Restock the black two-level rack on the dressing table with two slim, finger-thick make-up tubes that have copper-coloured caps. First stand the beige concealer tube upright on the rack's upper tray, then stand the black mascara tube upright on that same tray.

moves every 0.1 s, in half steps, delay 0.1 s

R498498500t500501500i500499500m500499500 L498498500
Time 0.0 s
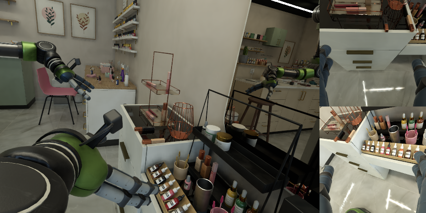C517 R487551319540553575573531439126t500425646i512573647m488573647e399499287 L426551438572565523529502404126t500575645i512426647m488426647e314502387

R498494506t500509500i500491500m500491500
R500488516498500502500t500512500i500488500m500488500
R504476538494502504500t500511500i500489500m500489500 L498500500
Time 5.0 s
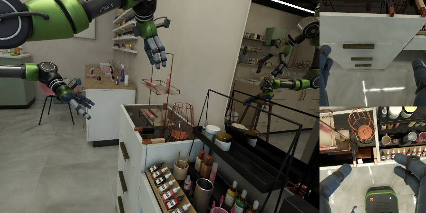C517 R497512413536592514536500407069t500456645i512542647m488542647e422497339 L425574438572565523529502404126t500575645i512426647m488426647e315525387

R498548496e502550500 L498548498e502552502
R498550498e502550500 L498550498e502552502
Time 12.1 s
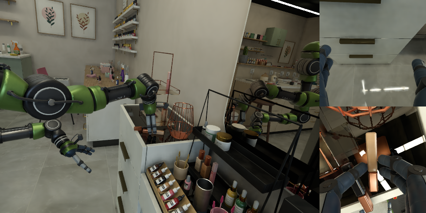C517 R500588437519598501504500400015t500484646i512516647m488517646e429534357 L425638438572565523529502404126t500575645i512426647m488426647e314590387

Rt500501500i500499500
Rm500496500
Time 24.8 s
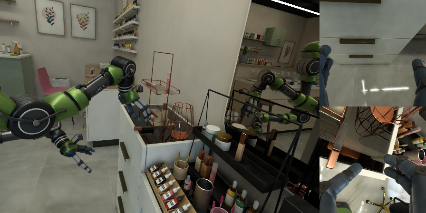C517 R486574431553585493558459430036t500473645i512526647m488526646e417547358 L425638438572565523529502404126t500575645i512426647m488426647e314590387

R478532548542548546500
R484528540536542540500
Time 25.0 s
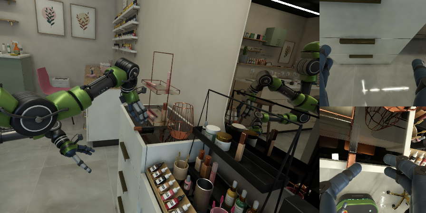C517 R483578437535594499548481414036t500473645i512526647m488526646e419546358 L425638438572565523529502404126t500575645i512426647m488426647e314590387

R492522526528532530500
R500518516520522520500
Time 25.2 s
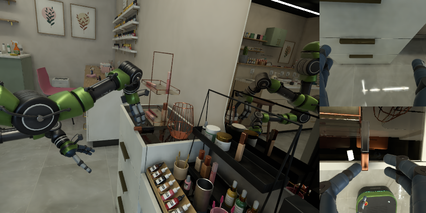C517 R482580440527596503541491409036t500473645i512526647m488526646e420545357 L425638438572565523529502404126t500575645i512426647m488426647e314590387

R502512508
R502506502504504504500
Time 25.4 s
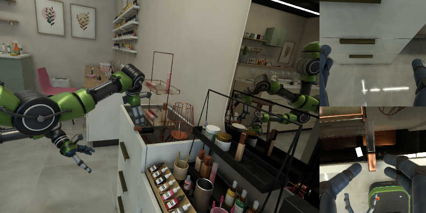C517 R482582441522597507535499406036t500473645i512526647m488526646e421546357 L425638438572565523529502404126t500575645i512426647m488426647e314590387

hold
hold
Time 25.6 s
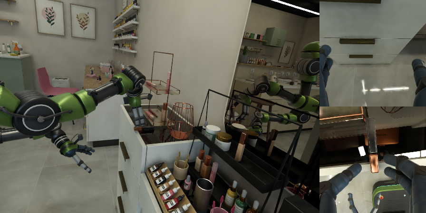C517 R482582442521597507535500406036t500473645i512526647m488526646e421545357 L425638438572565523529502404126t500575645i512426647m488426647e314590387

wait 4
R498498496
hold
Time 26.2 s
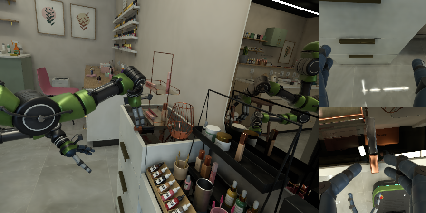C517 R482582441521597507535500406036t500473645i512526647m488526646e421545357 L425638438572565523529502404126t500575645i512426647m488426647e314590387

hold
hold
R502504498500500502500t500504500i500496500m500497500
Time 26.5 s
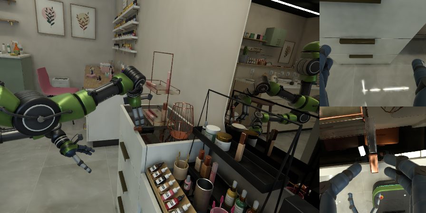C517 R482582441521597507535500406036t500473645i512526647m488526646e421545356 L425638438572565523529502404126t500575645i512426647m488426647e314590387

R506512498500500504500
R508520498498500508500m500496500
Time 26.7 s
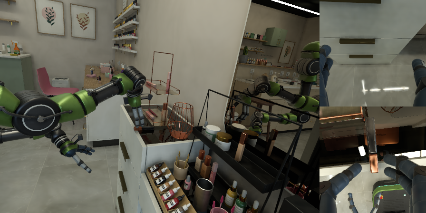C517 R482583441521598507535500406032t500475645i512524647m488525646e421545357 L425638438572565523529502404126t500575645i512426647m488426647e314590387

R506526498496500512500m500499501
R504524498t500506499i500495499m500496500
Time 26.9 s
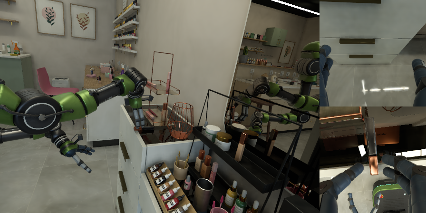C517 R483585441517598506535500406028t500477645i512522646m488523646e423542357 L425638438572565523529502404126t500575645i512426647m488426647e314590387

R500518498t500501500i500499500m500500501
Rm500499500
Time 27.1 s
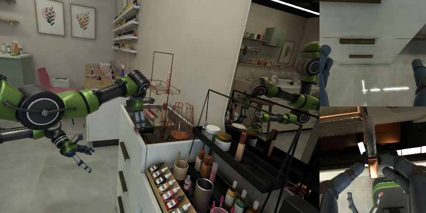C517 R483587441515599505535500406024t500479645i512520646m488522646e424541357 L425638438572565523529502404126t500575645i512426647m488426647e314590387

hold
hold
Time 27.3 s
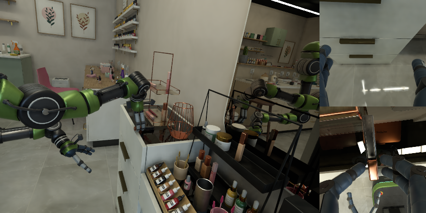C517 R483587441515599505535500406025t500479645i512520646m488521646e424541357 L425638438572565523529502404126t500575645i512426647m488426647e314590387

Rt500503500i500496500m500497500
Rt500504500m500496500
Ri500495500
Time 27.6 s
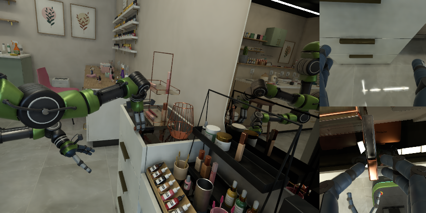C517 R483587441515599505535500406022t500480645i512518646m488520646e424541358 L425638438572565523529502404126t500575645i512426647m488426647e314590387

Rt500504500i500496500m500496500
Rt500504500i500496500m500496500
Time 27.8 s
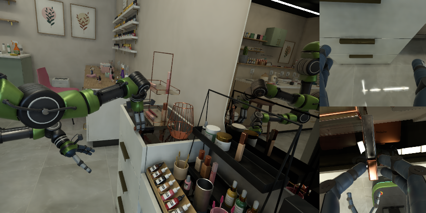C517 R483587441515599505535500406019t500482645i512516646m488519646e424541358 L425638438572565523529502404126t500575645i512426647m488426647e314590387

Rt500504500i500495500
Rt500502500i500498500m500496500
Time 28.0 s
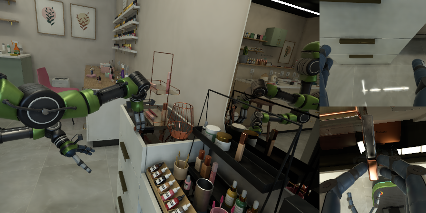C517 R483588441515599505535500406015t500484645i512515647m488518646e424541358 L425638438572565523529502404126t500575645i512426647m488426647e314590387

Rt500499500i500501500m500496501
hold
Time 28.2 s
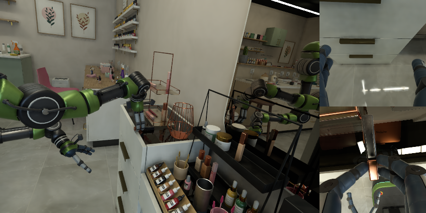C517 R483587441515599505535500406014t500484645i512515647m488516646e424541357 L425638438572565523529502404126t500575645i512426647m488426647e314590387

R498494498m500496500
R496488498m500495500
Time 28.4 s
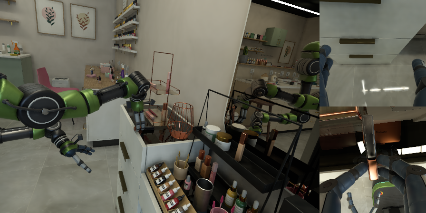C517 R483587441515599505535500406015t500483645i512516647m488515647e424541358 L425638438572565523529502404126t500575645i512426647m488426647e314590387

R494470498m500494500
R490456496t500505499i500496499m500497499
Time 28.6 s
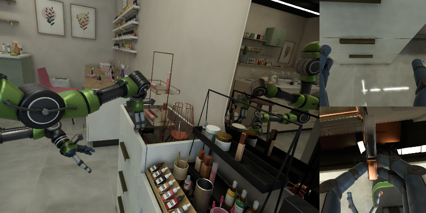C517 R483586441515599505535500406014t500482646i512516647m488513647e424541357 L426638438572565523529502404126t500575645i512426647m488426647e314590387

R488454494t500510496i500492497m500495497 L498498498
R488466492t500514494i500490496m500493496
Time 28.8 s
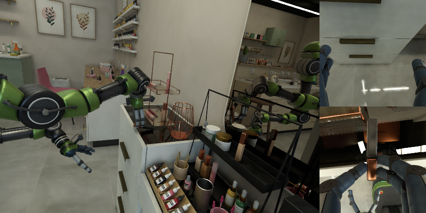C517 R482581441515599506535500406010t500485645i512513646m488513647e423541358 L425638438572565523529502404126t500575645i512426647m488426647e314590387

R492480494t500512495m500491496
Ri500494498m500488495
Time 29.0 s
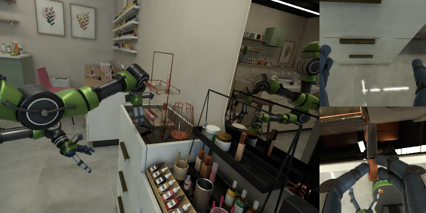C517 R481579441515599506535500406009t500487644i512512645m488514647e423542357 L425638438572565523529502404126t500575645i512426647m488426647e314590386

hold
hold
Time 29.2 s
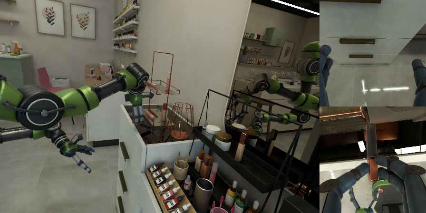C517 R481579441515599505535500406009t500487644i512512645m488513647e423542357 L425638438572565523529502404126t500575645i512426647m488426647e314590387

R498492490498496496500
R500484482494488490500
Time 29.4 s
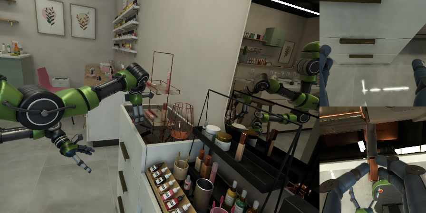C517 R481579440515599505535499406009t500487644i512512645m488513647e423542357 L425638438572565523529502404126t500575645i512426647m488426647e314590387

R506480464486476478500
R512476448478464466500
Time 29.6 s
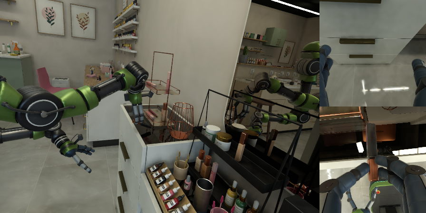C517 R482577438520598503541495409009t500487644i512512646m488513647e422543357 L425638438572565523529502404126t500575645i512426647m488426647e314590387

R523476430472454454500
R533472418466446448500
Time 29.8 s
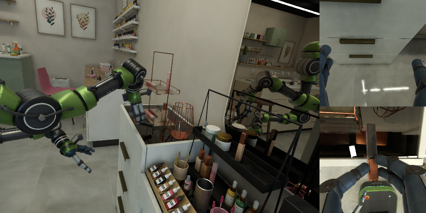C517 R484575433533595499551482416009t500487644i512512646m488513647e421546356 L425638438572565523529502404126t500575645i512426647m488426647e314590387

R543474410462442446500
R551474408458442446500
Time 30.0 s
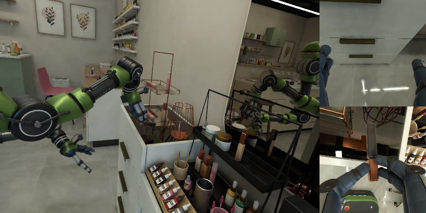C517 R488573425548587496560464429008t500487644i512512646m488513647e419550354 L425638438572565523529502404126t500575645i512426647m488426647e314590387

R559476406454442446500
R565476407452440448500
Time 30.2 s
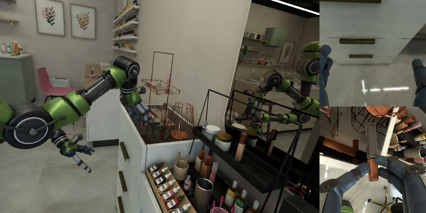C517 R493571417563578495564446446008t500487644i512512646m488513647e418554351 L425638438572565523529502404126t500575645i512426647m488426647e314590387

R573478409450440450500
R579480413448440454500
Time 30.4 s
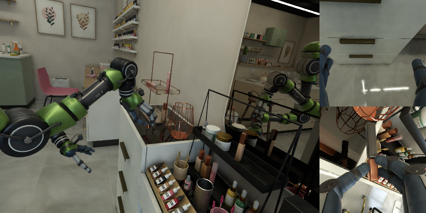C517 R500568409574567498562429467008t500487644i512512646m488513647e417558348 L425638438572565523529502404126t500575645i512426647m488426647e314590387

R587482415446442458500
R591482419442442460500
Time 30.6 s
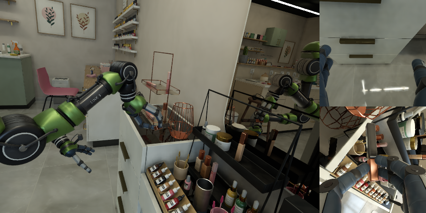C517 R507567402583556502556418490008t500487644i512512646m488513647e417561345 L425638438572565523529502404126t500575645i512426647m488426647e314590387

R593482421440442464500
R591480423436442470500
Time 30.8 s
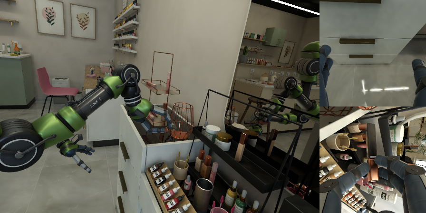C517 R516565395587548508546413514008t500487644i512512645m488513647e419562341 L425638438572565523529502404126t500575645i512426647m488426647e314590387

R589476421434444475500t500509497m500487494
R585472419430444481500
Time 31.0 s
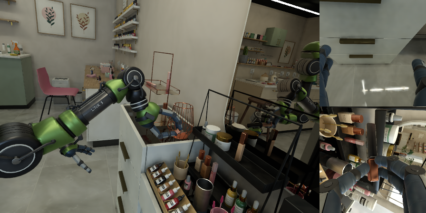C517 R526563387589542516532416545009t500486644i512512645m488513646e421562338 L425638438572565523529502404126t500575645i512426647m488426647e314590387

R577466415428446487500
R569458409426448491500
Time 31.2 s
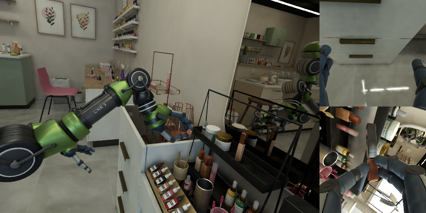C517 R532560382588543521522424561009t500486644i512511645m488513646e424562336 L425638438572565523529502404126t500575645i512426647m488426647e314590387

R559452404426450495500
R551446398424452499500
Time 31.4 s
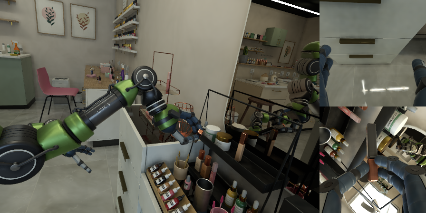C517 R537557374585546524510440579009t500486644i512511645m488513646e427560333 L425638438572565523529502404126t500575645i512426647m488426647e314590387

R547442398422452501500
R547442400424452501500
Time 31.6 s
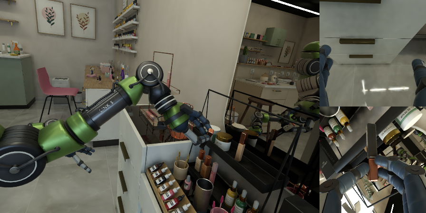C517 R543551363580554525494466594009t500486644i512511645m488513646e430559330 L425638438572565523529502404126t500575645i512426647m488426647e314590387

R547452412430454499500
R545462426440460496500
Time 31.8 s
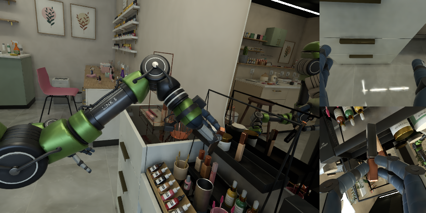C517 R546547356578558525483481597009t500486644i512511645m488513646e434557327 L425638438572565523529502404126t500575645i512426647m488426647e314590387

R538476448454470494500
R526486468470480494500
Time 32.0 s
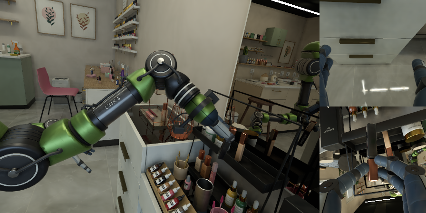C517 R551545350576561523471499596009t500486644i512511645m488513646e436556325 L425638438572565523529502404126t500575645i512426647m488426647e314590387

R514492486484488496500
hold
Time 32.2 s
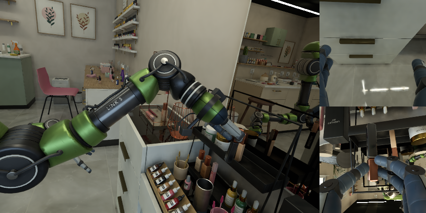C517 R552544349575562523468504595009t500486644i512511645m488513646e436556324 L425638438572565523529502404126t500575645i512426647m488426647e314590387

hold
hold
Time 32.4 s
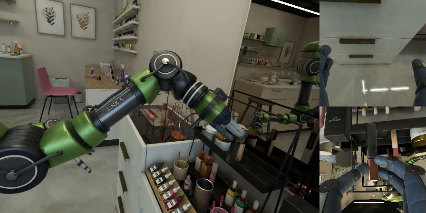C517 R552544349575562523468504595009t500486644i512511645m488513646e436556324 L425638438572565523529502404126t500575645i512426647m488426647e314590387

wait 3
R496498502
hold
hold
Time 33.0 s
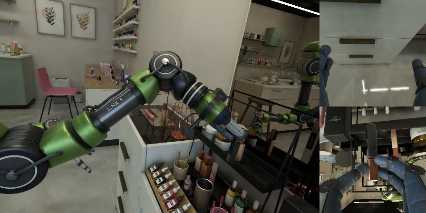C517 R552544350575561523468504595009t500486644i512511645m488513646e436556324 L425638438572565523529502404126t500575645i512426647m488426647e314590387

hold
R510498504
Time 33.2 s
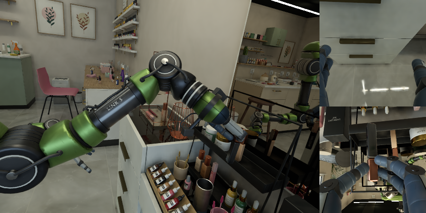C517 R552544350575561523468504595009t500486644i512511645m488513646e436556324 L425638438572565523529502404126t500575645i512426647m488426647e314590387

R526498508502502498500
R552500518502504496500
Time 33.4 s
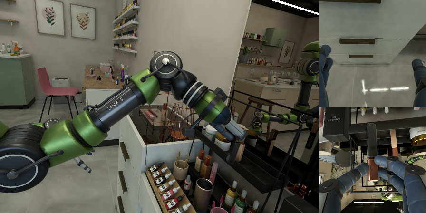C517 R554544350576561523468504595009t500486644i512511645m488513646e437554325 L425638438572565523529502404126t500575645i512426647m488426647e314590387

R574504523502506494500
R590508529502506490500
